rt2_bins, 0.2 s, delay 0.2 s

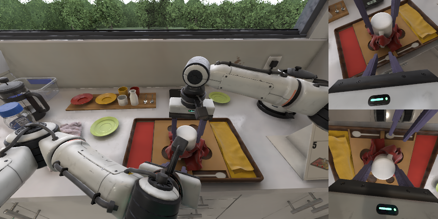R 460 -102 78, 0 0 -100, 15 99 0, 77. L 353 -50 61, 58 -22 -78, -35 -94 1, 40. Base. Head -3 39. Camera 156 -5 465, 78 -4 -63, -5 -100 0

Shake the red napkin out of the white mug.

0 128 128 128 128 128 128 122 135 134 134 126 124 116 175 128 128 128 128 128
